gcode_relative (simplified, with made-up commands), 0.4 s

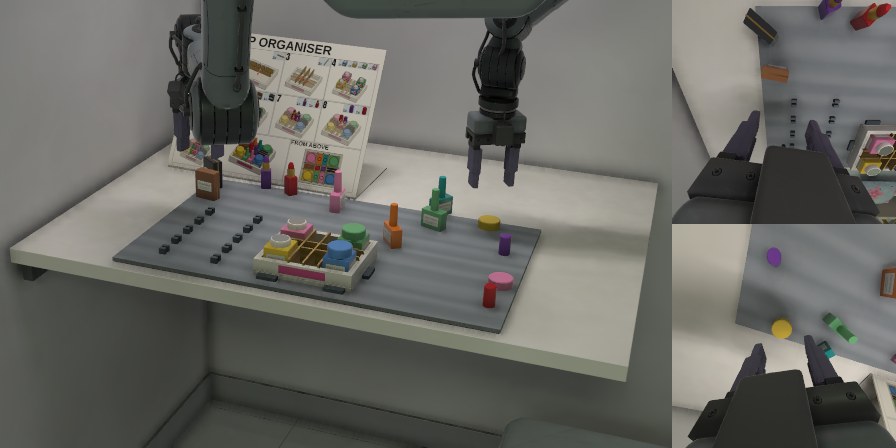R 354 -233 104, 0 0 -100, -5 100 0, 56. L 477 283 133, 0 0 -100, -61 -79 0, 66. Base. Camera -1319 312 767, 90 -14 -40, -14 -99 3

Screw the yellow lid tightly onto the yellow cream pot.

T1 G91 G1 X2.4 Y-6.9 Z-45.0 A-0.3 B-0.2 C7.6 S56.1
